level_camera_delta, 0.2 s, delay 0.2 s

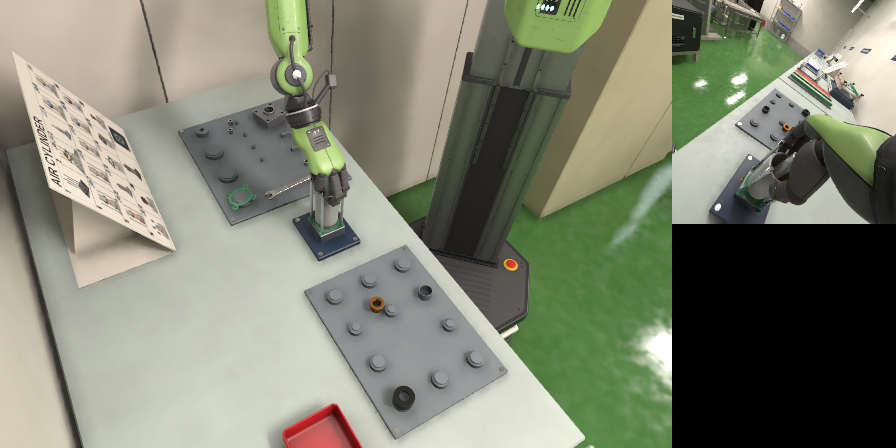R 7 750 713, 0 100 0, 52 0 -86, 39, tips 16 20 124, 24 74 125, 6 75 125, -10 43 56. Base. Camera 881, 2 77 64, 100 -3 0

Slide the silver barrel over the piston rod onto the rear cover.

R500501500500500500503t500498500i500502500m500502500r500500500 B500500500
